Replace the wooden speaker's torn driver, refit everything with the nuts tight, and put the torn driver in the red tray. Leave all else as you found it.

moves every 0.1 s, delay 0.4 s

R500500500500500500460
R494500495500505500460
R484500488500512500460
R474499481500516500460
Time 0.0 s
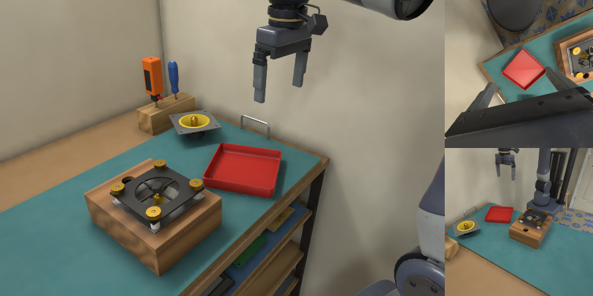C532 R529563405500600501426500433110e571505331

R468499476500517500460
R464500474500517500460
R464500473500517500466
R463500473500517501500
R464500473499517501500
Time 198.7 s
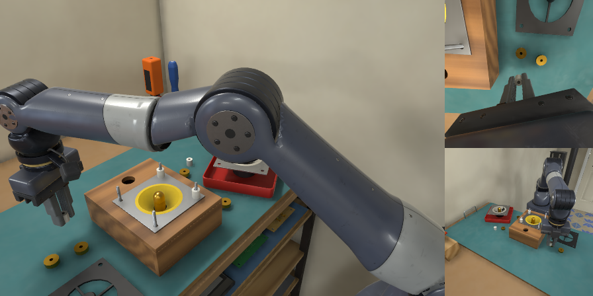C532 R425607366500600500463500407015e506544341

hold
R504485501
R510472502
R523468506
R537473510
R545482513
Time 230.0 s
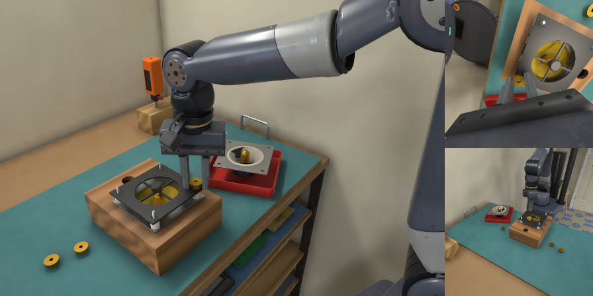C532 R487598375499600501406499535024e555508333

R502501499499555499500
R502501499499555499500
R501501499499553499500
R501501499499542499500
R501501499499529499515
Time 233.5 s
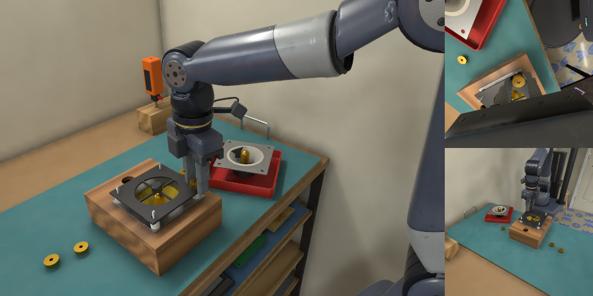C532 R487599375500600500575500434031e554509334

R501500501500444500500
R501500500500446501500
R501500500500456501500
R501499500500470500500
R501499500500484500500
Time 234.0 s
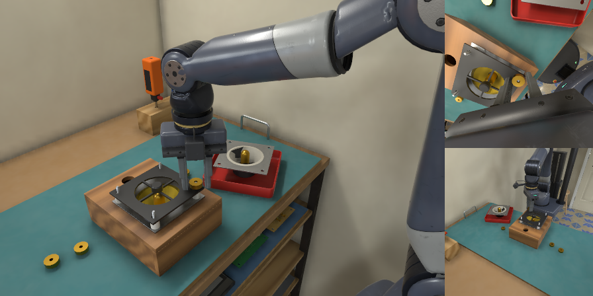C532 R487599375500600500595500532031e554509334

R501500500500495500500
hold
hold
R501499500500500500469
hold
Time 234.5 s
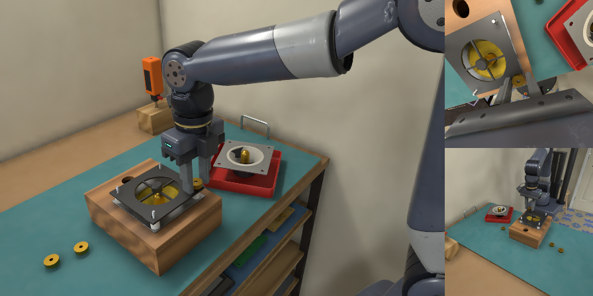C532 R488599375500600500568500573031e554509334

hold
hold
hold
hold
R501499501500515500500
R501499500500532500500
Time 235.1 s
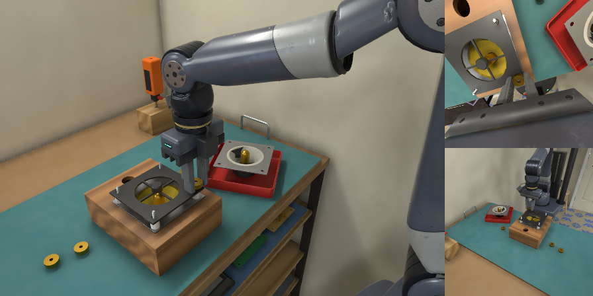C532 R487599375500600500568500573023e554509334

R501499500500544500500
R501499500500552500500
R501499501500555500500
R501499501500556500500
R501499501500555500500
R502499501500556499500
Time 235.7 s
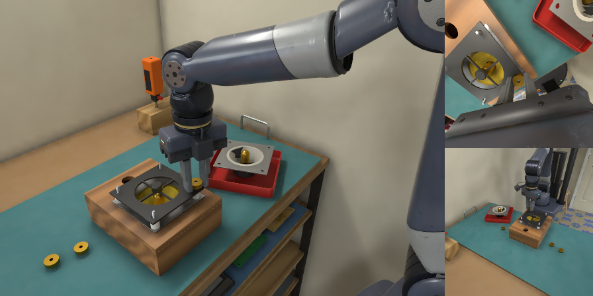C532 R487599375500600500595500531023e554509334

R502499501500555499500
R502499500500556499500
R502499500500556499500
R502499500500555499500
R502499500500556499500
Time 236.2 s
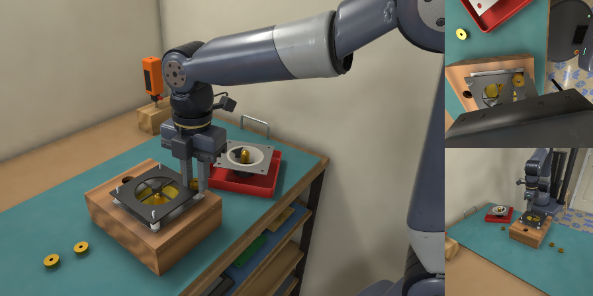C532 R487599375499600500575500434023e554509334

R502499500500555499500
R502499500500556499500
R502499499499556499500
R502499499499556499500
R502499499500556499500
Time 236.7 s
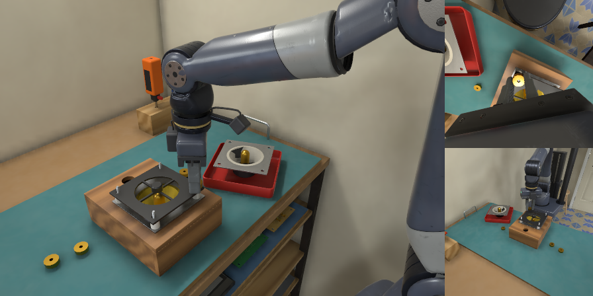C532 R487599375499600500470500404023e554509334

R502499499500556499500
R502499499500555500500
R502499499500555500500
R501499499500556499500
R501499499500556499500
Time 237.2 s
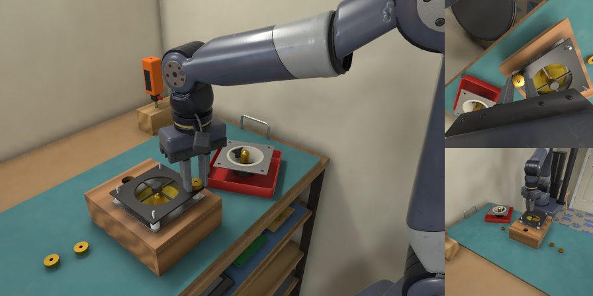C532 R487599375500600500402500478023e554509334

R501499499500556500500
R501499499500555500500
R501499499500556500500
R501499499500557500500
R500499499500553500500
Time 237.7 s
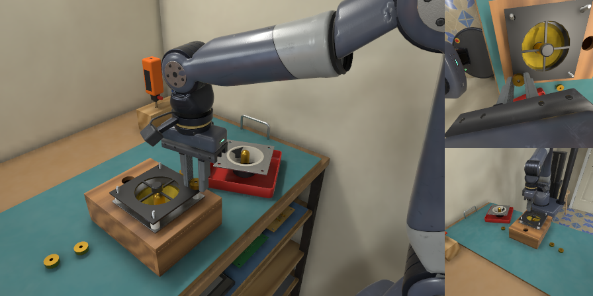C532 R487599375500600500425500566023e554509334

R500499499500542500500
R500499500500531500514
R500499500500517500509
hold
R501500500
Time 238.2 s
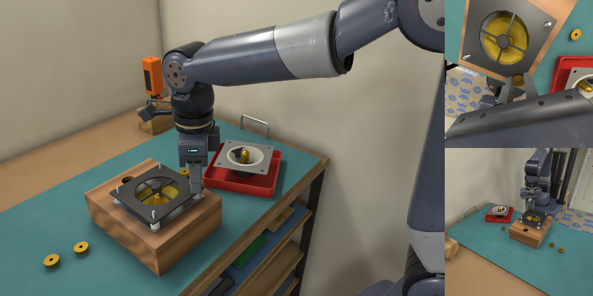C532 R487599375500600500515500599023e554509334

R501500500500498500500
R501500500500487500500
R501500500500474500500
R501499500500462500500
R501499500500453500500
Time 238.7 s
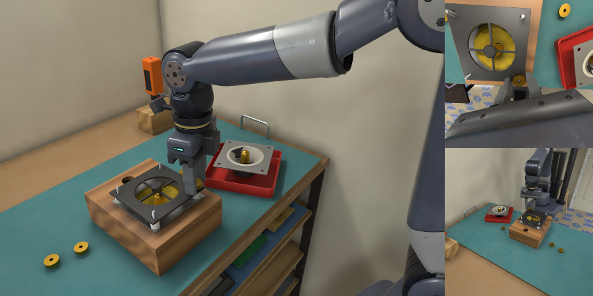C532 R487599375500600500535500594032e554509334

R501499500499449500500
R501500500499448500500
R501500500500447501500
R501500500500448501500
R501499500500447500500
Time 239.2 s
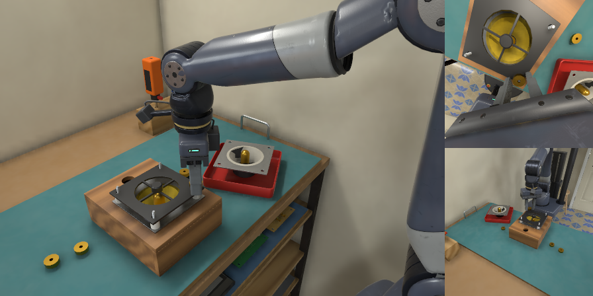C532 R487599375500600500473500596032e554509334

R501499501500448500500
R501499500500448500500
R501500500500447500500
R501500500499447500500
R501500500499447500500
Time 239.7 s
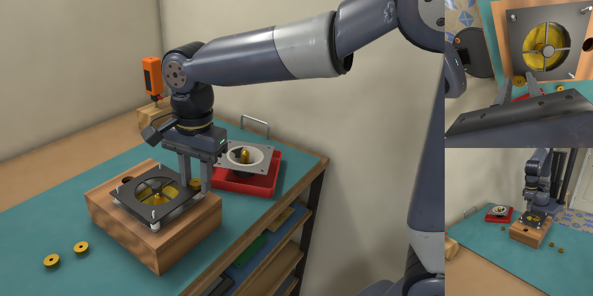C532 R487599375500600500405500530032e554509334

R501499500500448501500
R501499500500448501500
R501499500500448500500
R501500500500447500500
R501500500500448500500
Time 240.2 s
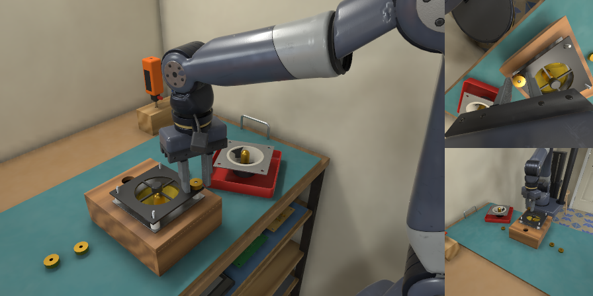C532 R487599375500600500422500438032e554509334

R501500500500447500500
R500499500500448500500
R500499500500448500500
R501500500500448500500
R501500500500448501500
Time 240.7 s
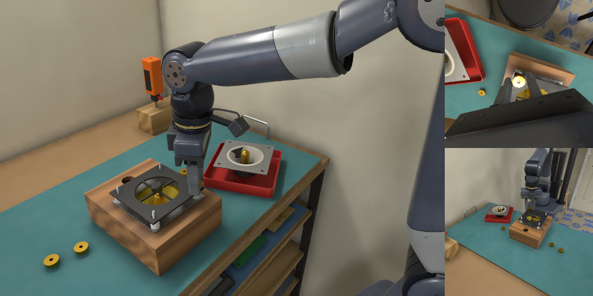C532 R487599375500600500509500400032e554509334

R501499500499448501500
R501499500500447500500
R501500500500448500500
R501500500500451500500
R501499501500470500500
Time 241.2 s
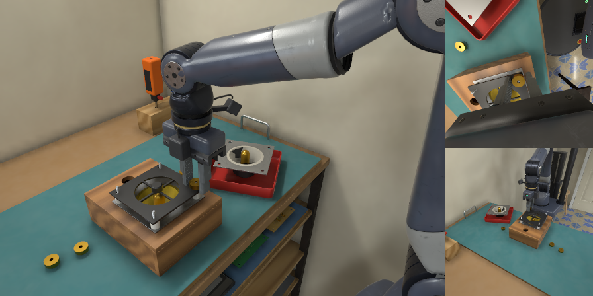C532 R487599375500600500587500451032e554509334

R501499500500489500500
hold
hold
R501500500500491501500
R501500500500483501468
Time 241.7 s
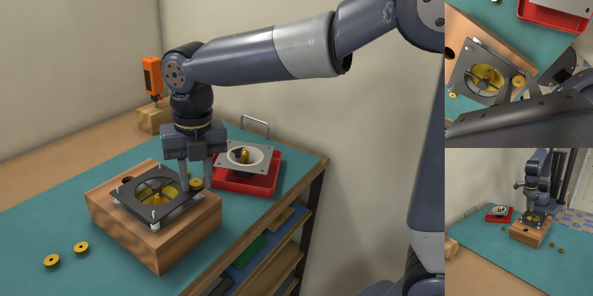C532 R487599375500600500597500525032e554509334

R501499500500488500500
R500499500500495500500
hold
hold
hold
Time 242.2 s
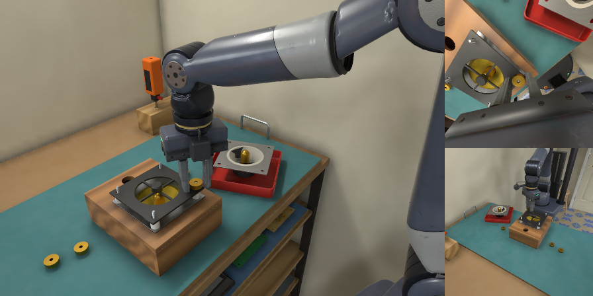C532 R487599375500600500592500540024e554509334

hold
hold
R501499501
hold
R501498501
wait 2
R501498500500513500500
R501498500500527500500
R501498500500540500500
R501498500500548500500
R501498500500551500500
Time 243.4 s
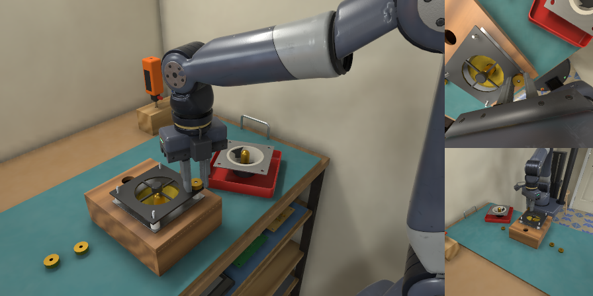C532 R487599375500600500592500539023e554509334

R501498501500553500500
R501498500500553499500
R501498500500552499500
R502498500500553499500
R502498500500552499500
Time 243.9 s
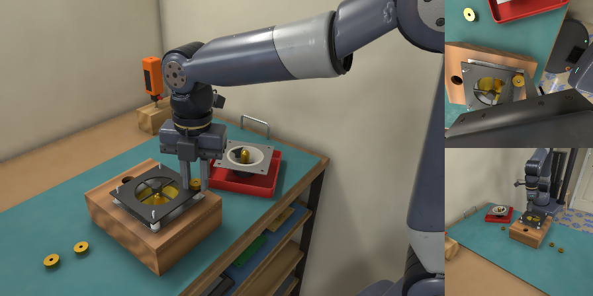C532 R487599375500600500587500450023e554509334

R502498500500552499500
R502498500500552499500
R502498500500552499500
R502498500500553499500
R502498499500553500500
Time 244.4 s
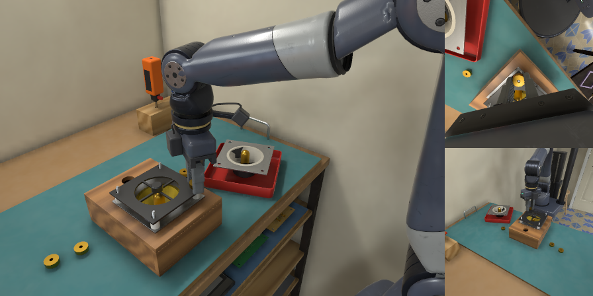C532 R487599375500600500517500402023e554509334

R502498499500552500500
R502498499500551499500
R502498499500553499500
R501498499500553500500
R501498499500552500500
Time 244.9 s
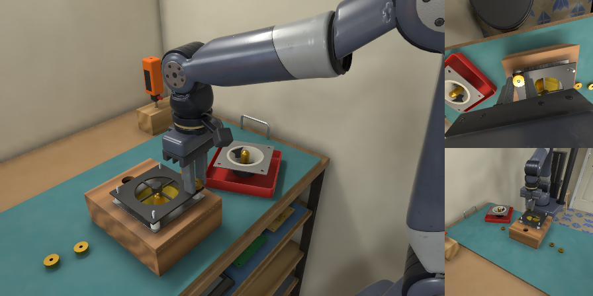C532 R487599375500600500428500431023e554509334

R501498499500552500500
R501498499500552499500
R501498499500552499500
R501498499500552500500
R501498499500552500500
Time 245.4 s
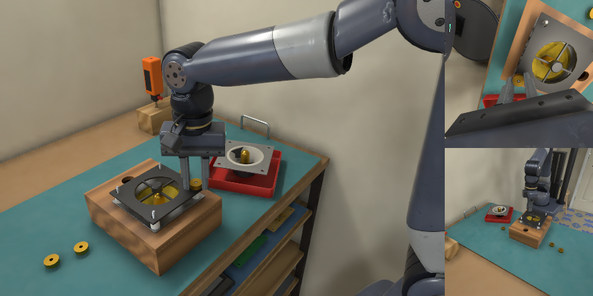C532 R487599375500600500402500522023e554509334

R500498499500552500500
R500498499500552500500
R500498499500550500500
R500498500500540500500
R500498500500528500514
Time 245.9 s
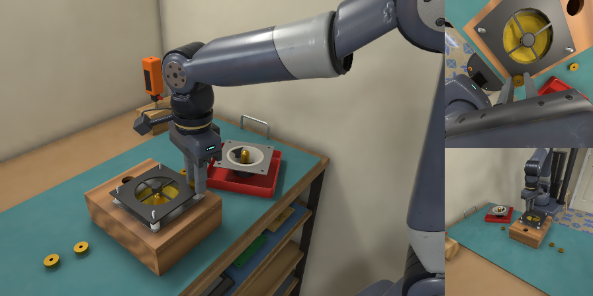C532 R487599375500600500473500596023e554509334

R500498500500513500509
hold
hold
R501500500500498500500
R501500500500488500500
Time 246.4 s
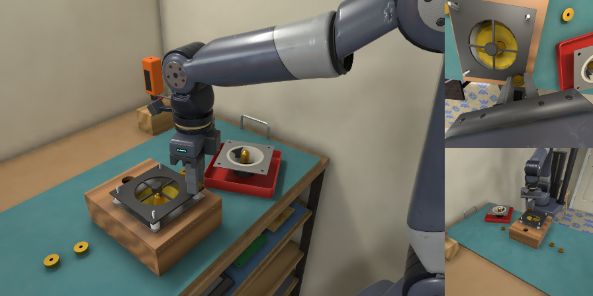C532 R487599375500600500534500594032e554508334

R501500500500475500500
R501500500500461500500
R501500500500452500500
R501499500500448500500
R501499500499448500500
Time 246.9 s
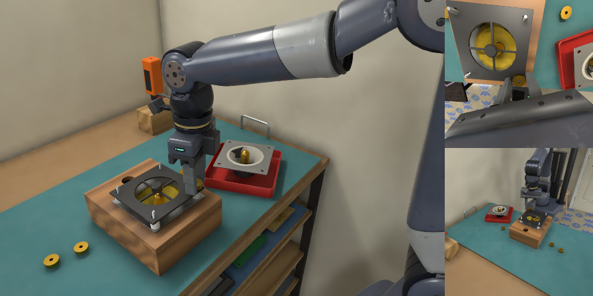C532 R487599375500600500523500597032e554509334

R501499500499447500500
R501500500500447500500
R501500500500448501500
R501499500500448501500
R501499501500448500500
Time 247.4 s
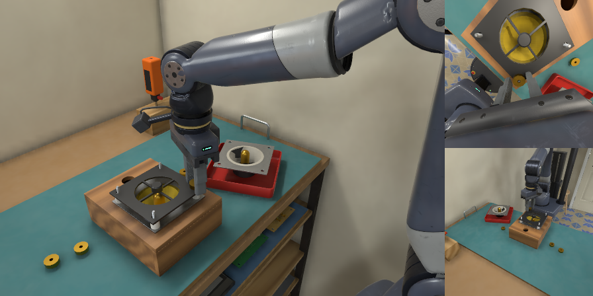C532 R487599375500600500438500578032e554509334

R501500500500447500500
R501500500499448500500
R501499500499447500500
R501499500500448500500
R501500500500447501500
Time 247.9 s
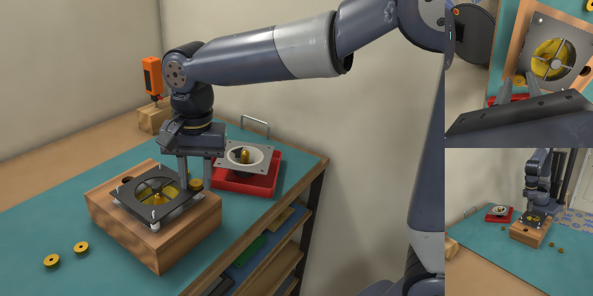C532 R487599375500600500400500492032e554509334

R501500500500447501500
R501499500500449500500
R501499500500448500500
R501500500500449500500
R501500500500460500500
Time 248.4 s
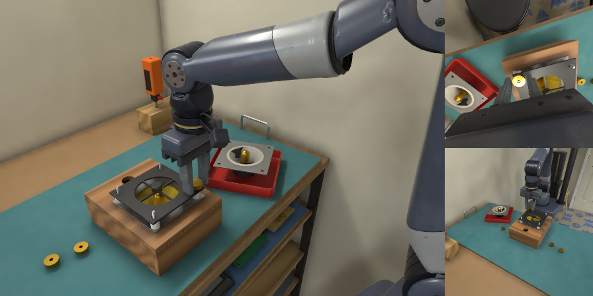C532 R487599375500600500461500408032e554509334

R501499500500474500500
R501499500500486500500
hold
hold
R500500500500500500468
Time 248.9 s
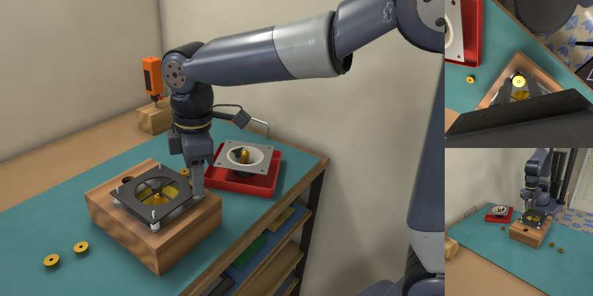C532 R487599375500600500534500406032e554509334

hold
hold
hold
hold
hold
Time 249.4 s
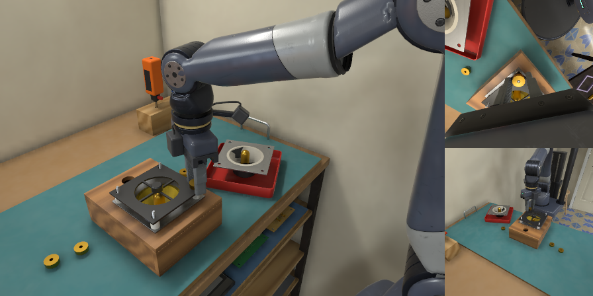C532 R487599375500600500541500409028e554509334

R501499500500513500500
R501499500500527500500
R501499500500540500500
R501499500500548500500
R501499500500551500500
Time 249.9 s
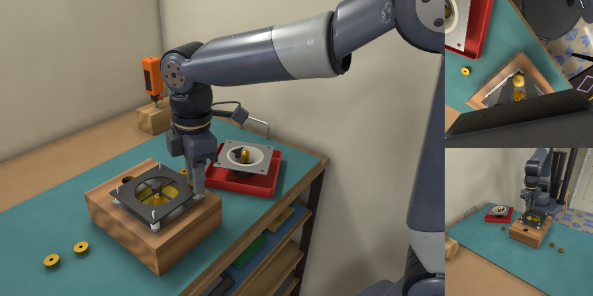C532 R487599375500600500535500406023e554509334

R501499500500552500500
R501499500500552500500
R501499500501552500500
R501499500500552499500
R501499500500552499500
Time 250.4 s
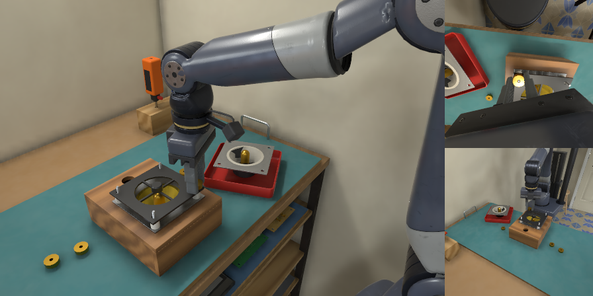C532 R487599375500600500452500412023e554509334

R501499500500553499500
R501499500500552499500
R501499500500552499500
R501499500500552499500
R501499500500551499500
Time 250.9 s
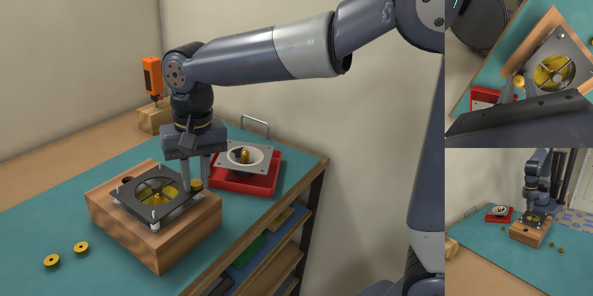C532 R487599375500600500400500492023e554509334

R501499500500551499500
R501499500500553499500
R501499500500551499500
R501499500500541500500
R501499500500530500500
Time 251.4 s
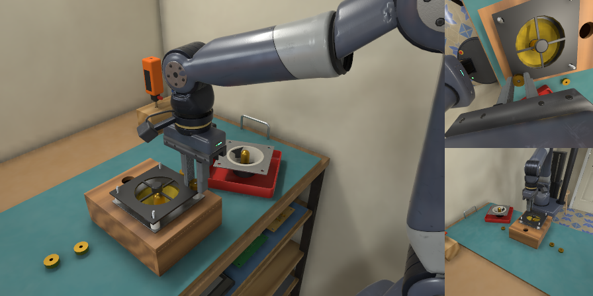C532 R487599375500600500436500577023e554509334

R501499500500516500500
hold
R501499500500502500500
hold
R501499500500501500515
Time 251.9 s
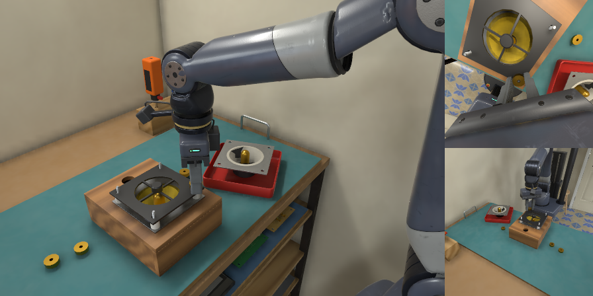C532 R487599375500600500493500600025e554509334

hold
hold
hold
R500497500500499500500
R498485500500494500500
R493474498500489500500
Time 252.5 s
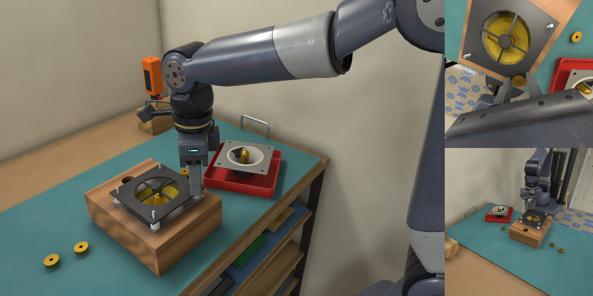C532 R487599375500600500494500600040e554509334

R478479492500486500500
R461489486500485500500
R452497484500486500500
R450499484500486500500
R452500484500486501500
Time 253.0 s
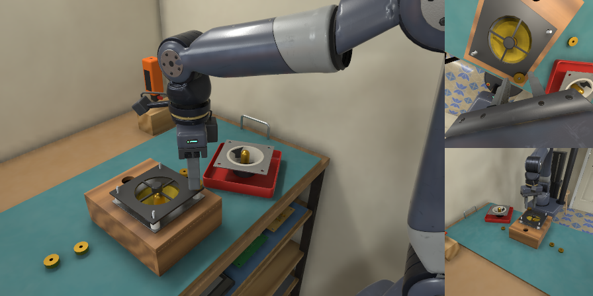C532 R485592374500600500484500599040e553509333

R452501483499486501500
R451502483499485501500
R453506485500485500500
R459518486500486500500
R466530489500486501500
